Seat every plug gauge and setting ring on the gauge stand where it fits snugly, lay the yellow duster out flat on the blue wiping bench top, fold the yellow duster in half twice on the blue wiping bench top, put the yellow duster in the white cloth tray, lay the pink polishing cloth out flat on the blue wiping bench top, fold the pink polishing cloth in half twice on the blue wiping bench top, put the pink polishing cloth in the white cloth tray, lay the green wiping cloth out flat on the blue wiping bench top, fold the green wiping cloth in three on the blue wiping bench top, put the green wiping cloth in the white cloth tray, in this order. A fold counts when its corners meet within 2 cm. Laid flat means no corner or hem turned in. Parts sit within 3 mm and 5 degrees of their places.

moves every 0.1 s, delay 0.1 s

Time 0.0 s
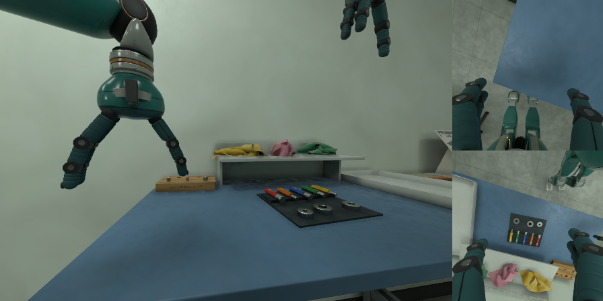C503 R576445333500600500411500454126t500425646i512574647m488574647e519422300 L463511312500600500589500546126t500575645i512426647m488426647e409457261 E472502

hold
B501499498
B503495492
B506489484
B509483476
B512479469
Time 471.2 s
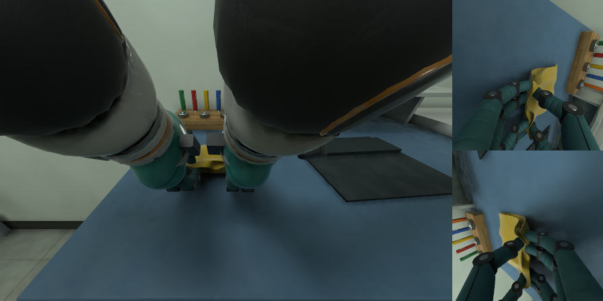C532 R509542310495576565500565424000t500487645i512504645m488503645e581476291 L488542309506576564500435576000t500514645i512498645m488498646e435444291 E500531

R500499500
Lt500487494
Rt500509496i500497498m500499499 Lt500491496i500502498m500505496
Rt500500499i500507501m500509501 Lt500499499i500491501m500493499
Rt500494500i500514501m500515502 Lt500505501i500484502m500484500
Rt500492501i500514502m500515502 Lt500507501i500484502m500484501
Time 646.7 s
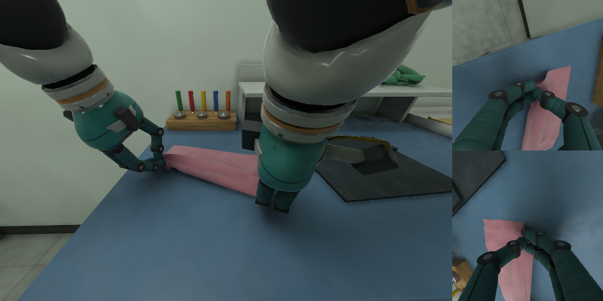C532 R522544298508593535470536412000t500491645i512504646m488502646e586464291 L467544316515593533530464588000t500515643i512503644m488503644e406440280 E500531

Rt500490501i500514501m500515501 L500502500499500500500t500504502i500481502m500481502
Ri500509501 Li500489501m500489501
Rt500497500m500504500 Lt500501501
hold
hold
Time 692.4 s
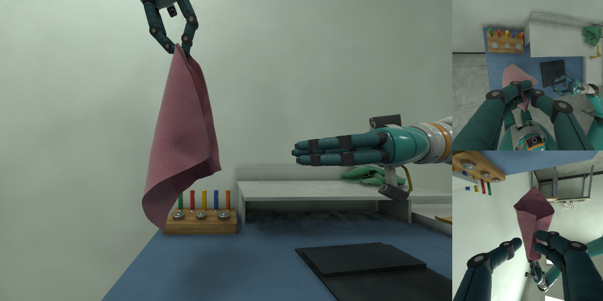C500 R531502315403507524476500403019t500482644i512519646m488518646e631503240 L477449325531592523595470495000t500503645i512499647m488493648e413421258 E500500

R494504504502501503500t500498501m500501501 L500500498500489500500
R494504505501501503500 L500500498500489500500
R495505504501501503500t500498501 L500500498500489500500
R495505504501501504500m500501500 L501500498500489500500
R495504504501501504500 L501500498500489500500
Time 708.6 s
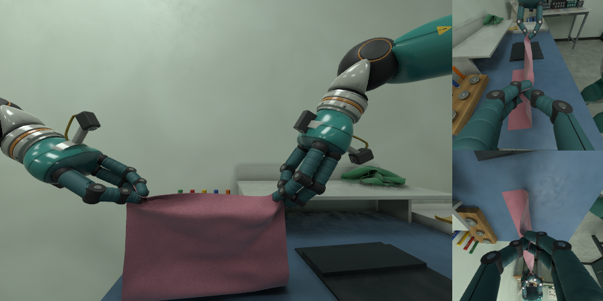C500 R523520312450586508503511401000t500495646i512503647m488504647e615465266 L462520309586550509503511401000t500502645i512499647m488492648e368483244 E500500

R500516484 L500517483500500500500
R500517484499499500500 L500517483498500500500e495511488
R500517484498500500500 L500517484497500500500
R500517485497500500500 L501517485e497513490
R500513488 L500514488498500500500
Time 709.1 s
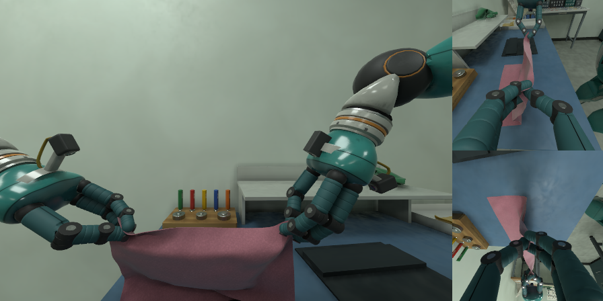C500 R523529303450586507503509400000t500495646i512503647m488504647e617467264 L462529300586550507503509400000t500502645i512499647m488492648e366489239 E500500

R501510491498500500500 L500509492
L500504497499500500500
L500502499
R500500500
hold
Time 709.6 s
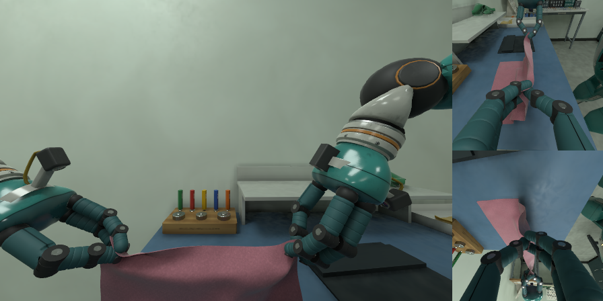C500 R524533300450586505503507400000t500495646i512503647m488504647e618469263 L462533297586550507503507400000t500502645i512499647m488492648e365492236 E500500

hold
hold
L499499501
hold
hold
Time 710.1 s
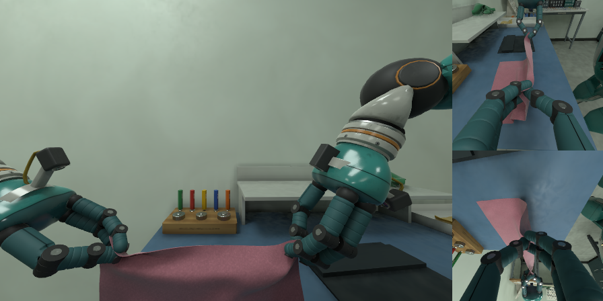C500 R524533300450586505503507400000t500495646i512503647m488504647e618469263 L462533298586550507503507400000t500502645i512499647m488492648e365492236 E500500

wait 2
E500504
E500524
E500554
E500585
E500601
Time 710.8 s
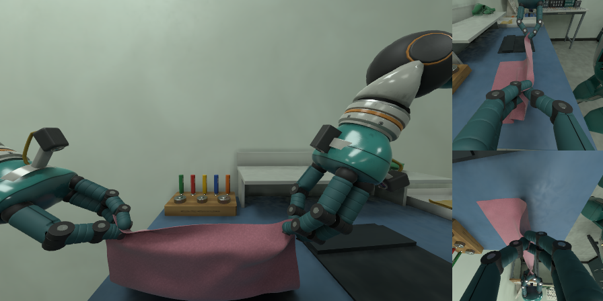C505 R527525299450586505501507400000t500495646i512503647m488504647e621462261 L466525298587550505502507400000t500502645i512499647m488492648e368485238 E500510

E500598
E500573
hold
hold
hold
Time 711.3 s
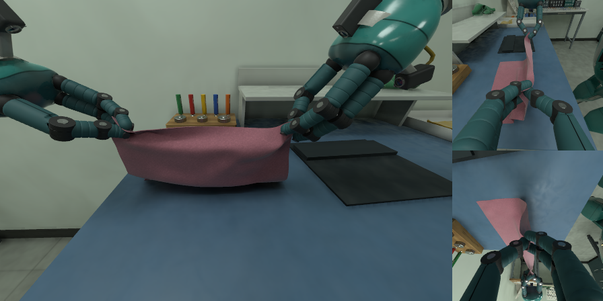C531 R528519305450586505502507400000t500495646i512503647m488504647e623455267 L467519303587550506503507400000t500502645i512499647m488492648e370478242 E500531

hold
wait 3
R500499496 L500499496
R500499492 L501499492
R500498488 L501499488
R500498485 L501500486
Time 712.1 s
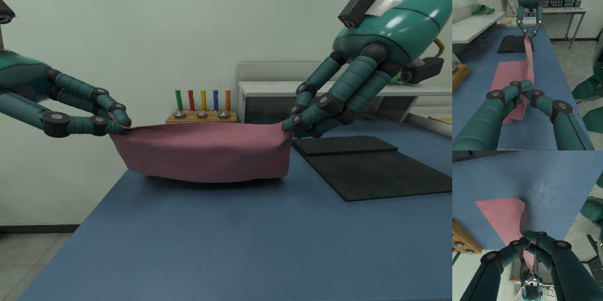C532 R529518303450586505502507400000t500495646i512503647m488504647e623454266 L467518301586550506503507400000t500502645i512499647m488492648e369477241 E500532

R500498483 L501499484
R500498483 L501499482e496497489
R500498483 L501498482
R500498484 L501497484e496497489
R500498487 L500496487
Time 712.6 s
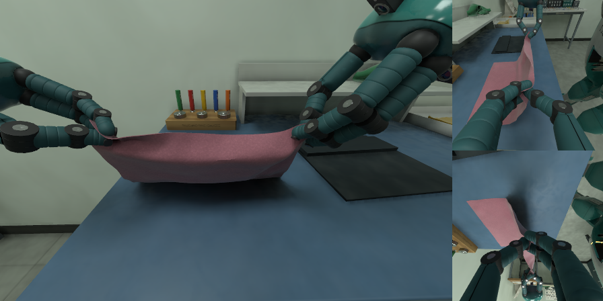C532 R525519289450586505501507400000t500495646i512503647m488504647e622455257 L464520287586550505502507400000t500502645i512499647m488492648e363476231 E500532

R500500490 L500499490
L500500495
R500500498 L500500498
hold
R500500500
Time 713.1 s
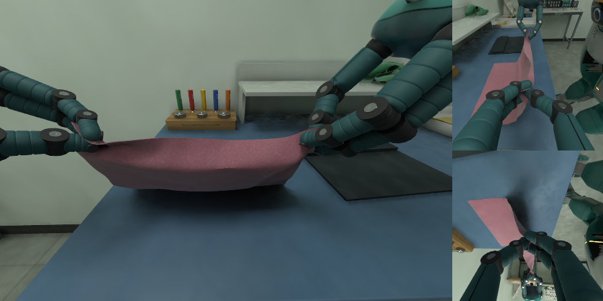C532 R525518284450586505501507400000t500495646i512503647m488504647e623454255 L464519283587550505502507400000t500502645i512499647m488492648e362474228 E500532

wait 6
R499503503500499500500 L500503501500499500500
R499507507500498500500 L499506503500498500500
R499510512499497500500 L499509506499497500500
R498511515499496500500 L499510508498497500500
R498510517498497499500 L499509511497497500500
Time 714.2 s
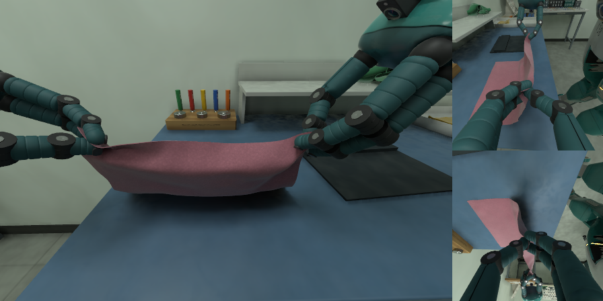C532 R525522288450586503505506400000t500495646i512503647m488504647e621457259 L464521285586550507505506400000t500502645i512499647m488492648e362477229 E500532

R498508518496498499500e489505513 L498507513497497500500
R498505520494499500500 L498506516495499500500
R499504520494499500500 L498505518493500500500
R499506520494500499500 L499504520493500499500
R498507519493500499500 L498506520494500499500
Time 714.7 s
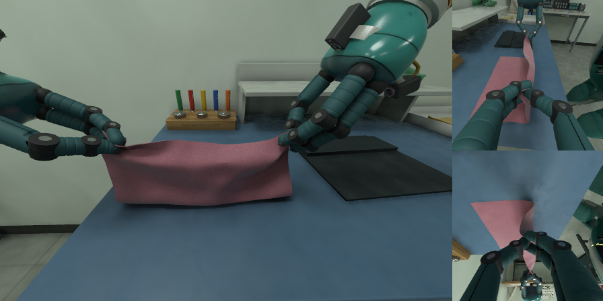C532 R524525298450586493508497400000t500495646i512503647m488504647e615461266 L463525293586550505508497400000t500502645i512499647m488492648e365483235 E500532

R498507519493500499500 L498508520493499500500
R498507519494500499500 L498508519493499500500
R499508519494500500500 L498510518494500500500
R500510519494500500500 L498512518494500499500
R500511518494500499500 L498511518494500499500
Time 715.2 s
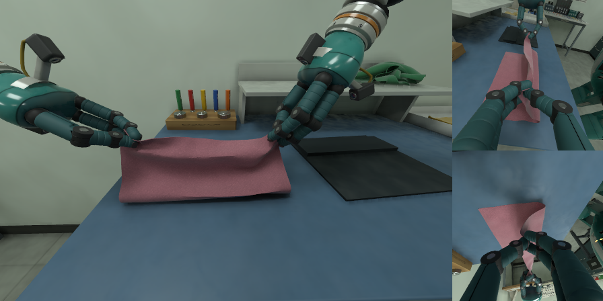C532 R523529307451586483508485401000t500495646i512503647m488503647e609465271 L462529302587550500508486401000t500501645i512499647m488493648e369488242 E500532

R499512518495500499500 L499511516494500500500
R499514516495501499500 L499513514495500500500
R500514514495501499500 L499515513495499500500e510507512
R499512511496500500500 L499512510496499500500
R499509509498500500500 L499508508497500500500
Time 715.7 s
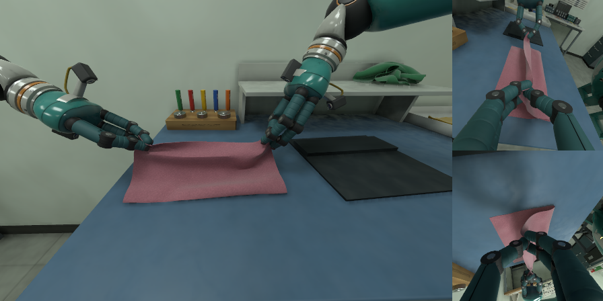C532 R523536317452584474507474404000t500495646i512503647m488503647e599472278 L462536311587548494508474404000t500501645i512499647m488493648e376494250 E500532

R499506504499500499500 L499505504
hold
R500500500500500500500 Lt500487493
hold
hold
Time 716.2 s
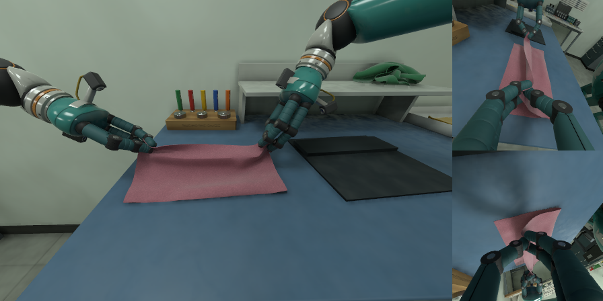C532 R526536324452583472508472404000t500495646i512503647m488503647e601472284 L465536318587548494508473404000t500501645i512499647m488493648e381493256 E500532

hold
L500500500
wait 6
R500503502 L500501503
R500506505499500500500 L499503506499500500500
R500509507498500500500 L498505508498500500500
R499509507498500500500 L499506508498500500500
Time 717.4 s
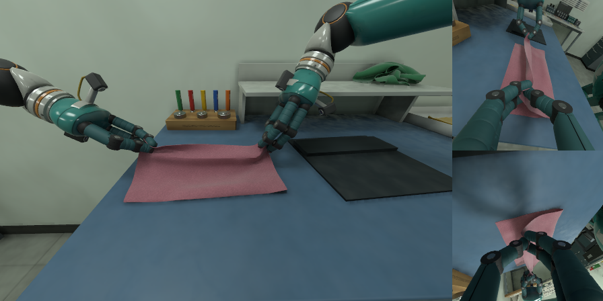C532 R526538325452583472508472404000t500495646i512503647m488503647e600473285 L465537319587548494508472404000t500501645i512499647m488493648e381494257 E500532

R499510507498500500500 L499506509498500500500
R499510507 L499506509
R499509506 L500507508
R500507505500500499500 L500507506
R500504503 L500504503
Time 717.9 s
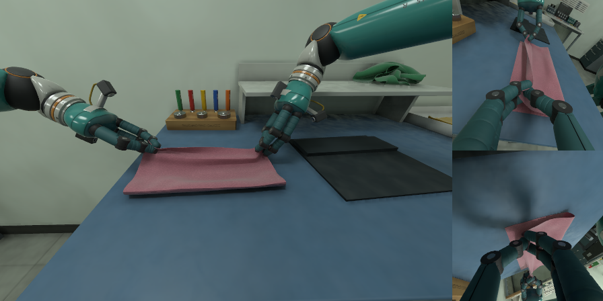C532 R522544323452582470508469405000t500495646i512503647m488503647e592478281 L461542318587548492508470405000t500501645i512499647m488493648e382498256 E500532

hold
hold
hold
R500500499 L499501499
R500500498 L500502497
R500500497 L500501496
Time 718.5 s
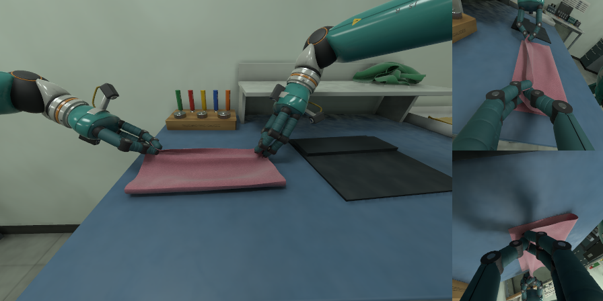C532 R525544329453583469508469405000t500495646i512503647m488503647e594477287 L464541324587548492508470405000t500501645i512499647m488493648e386497261 E500532

R500500497 L500501495
R500500497 L500501496
R500500497 L501502497
hold
hold
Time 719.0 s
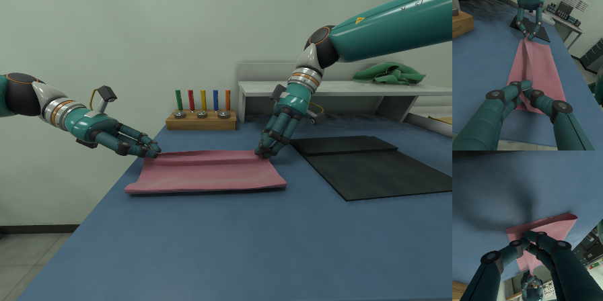C532 R525544327453583469508469405000t500495646i512503647m488503647e595477287 L464542322587548492508470405000t500501645i512499647m488493648e385497259 E500532

hold
Rt500513493i500490495m500490495 Lt500489494i500510495m500514494
Rt500502497i500500498m500500498 Lt500501498i500499498m500504497
Rt500490499i500511499m500511499 Lt500513500i500487499m500493498
Rt500486500i500515500m500515500 Lt500517501i500483500m500489499
Rt500486501i500515501m500515500 Lt500518502i500482501m500488499
Rt500492501i500508501m500508501 Lt500510501i500490501m500493500
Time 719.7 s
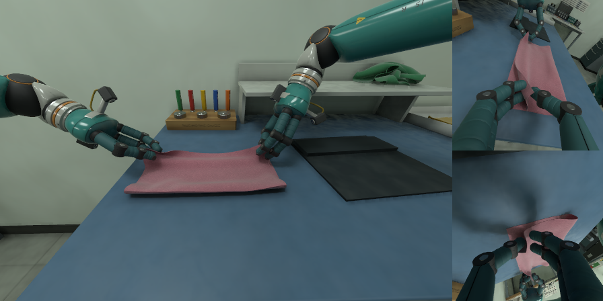C532 R525544327453583469508469405011t500485645i512513646m488514646e596477287 L464542322587548492508470405010t500514645i512487646m488486647e385497259 E500532

Rt500498500 Lt500503500i500497500
Rm500499500
Rm500499500 Lt500499500i500501500
hold
R500500501501500500500 L499500502501500500500
R501500504503500501500 L499499504503500500500
R501499508506500501500 L499499508506500500500
R501499511509500501500 L497499513509500501500
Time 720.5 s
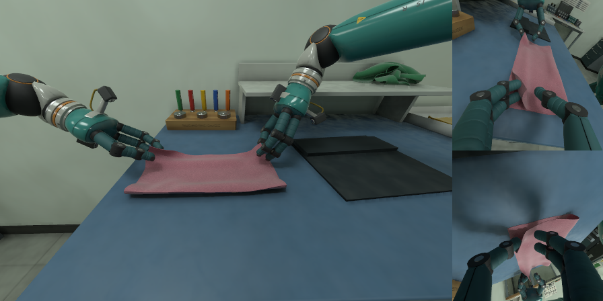C532 R526544329452583472508472404021t500481645i512518646m488518647e596476286 L464542323587548494508472404020t500519645i512482647m488482646e385497260 E500532

R500498514511500501500 L497499516511500501500
R499498515512500501500 L497498516512500501500
R498495513511500501500 L498496513511500501500
R498491508509500501500 L498491510509500501500
R499488504506500500500 L499488506506500500500
